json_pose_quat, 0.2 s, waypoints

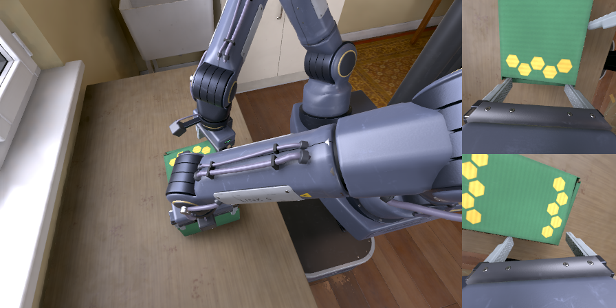R 442 -58 109, 10 -10 -99, 38 -92 13, 110. L 492 114 87, 1 -14 -99, -100 -5 0, 110. Base. Camera 460 332 612, -10 -58 -81, -97 24 -5
{"right": {"position": [0.442, -0.058, 0.109], "rotation": [0.060, 0.978, 0.196, 0.042], "gripper": 0.110}, "left": {"position": [0.492, 0.114, 0.087], "rotation": [0.050, 0.723, -0.687, 0.053], "gripper": 0.110}, "base": [0.000, 0.000, 0.000]}

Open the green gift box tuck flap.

{"right": {"position": [0.447, -0.058, 0.118], "rotation": [0.055, 0.980, 0.189, 0.015]}, "left": {"position": [0.490, 0.115, 0.077], "rotation": [0.049, 0.717, -0.694, 0.051]}}
